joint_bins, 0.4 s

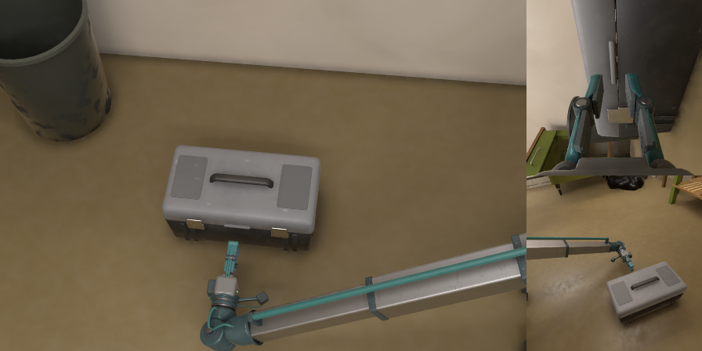R joints -11 64 298 279 -85 -100 27, 962 -48 128, 0 -100 0, 0 0 -100, 26. Torso joints 99. Camera 707 675 1808, 11 -49 -87, -99 -13 -5

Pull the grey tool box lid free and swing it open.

136 128 126 126 124 136 128 69 128
